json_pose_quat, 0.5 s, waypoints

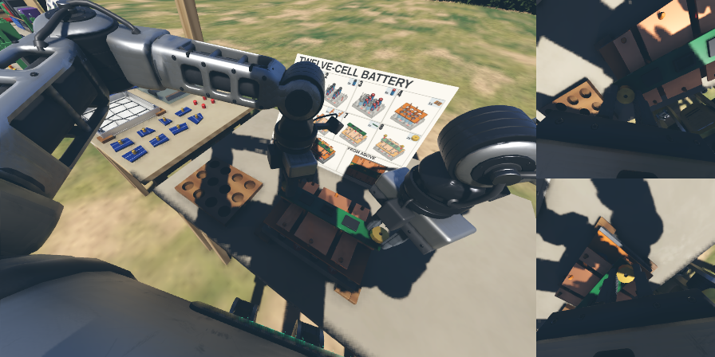R 301 -142 125, 0 0 -100, -82 -58 0, 27. L 364 48 125, 0 0 -100, -88 -48 0, 28. Base. Head 16 50. Camera 114 22 447, 61 18 -77, 28 -96 0
{"right": {"position": [0.301, -0.142, 0.125], "rotation": [0.000, -0.888, 0.460, 0.000], "gripper": 0.027}, "left": {"position": [0.364, 0.048, 0.125], "rotation": [0.001, 0.860, -0.511, -0.001], "gripper": 0.028}, "base": [0.000, 0.000, 0.000], "head": [0.288, 0.879]}

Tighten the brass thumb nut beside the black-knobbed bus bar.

{"right": {"position": [0.300, -0.142, 0.125], "rotation": [0.000, -0.799, 0.601, -0.001], "gripper": 0.042}, "left": {"position": [0.364, 0.048, 0.126], "rotation": [0.000, 0.909, -0.416, 0.000], "gripper": 0.043}, "head": [0.287, 0.878]}
